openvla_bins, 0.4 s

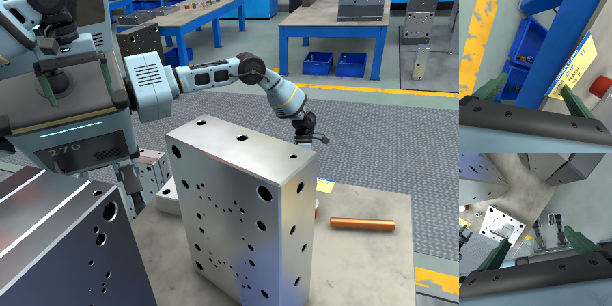R -329 -131 743, 7 81 58, -92 27 -28, 110. L 286 84 1282, 1 100 4, -16 4 -99, 110. Camera 761, -9 -84 -53

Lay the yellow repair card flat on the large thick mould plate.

128 128 128 128 128 128 255 125 121 121 88 120 119 255
